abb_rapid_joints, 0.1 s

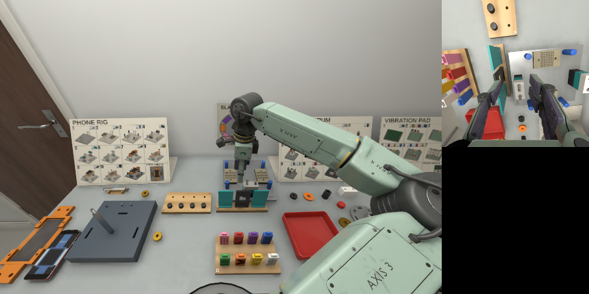R joints 70 107 -74 114 -68 97 -36, 639 -70 157, 0 0 -100, 99 -11 0, 53. Torso joints 612. Base. Head 0 36. Camera 243 0 558, 81 0 -59, 0 -100 0
MoveAbsJ [70.1,106.6,-73.7,113.8,-68.3,97.3,-36.3], vmax, fine, tool0;
g_MoveTo 53.2;
Set_torso [612.2];
Set_base [0.0,0.0,0.0];
Set_head [0.1,36.0];

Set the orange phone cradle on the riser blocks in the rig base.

MoveAbsJ [63.7,109.7,-74.9,117.2,-65.8,93.6,-19.0], vmax, fine, tool0;
g_MoveTo 89.0;
Set_base [-0.1,0.0,0.0];
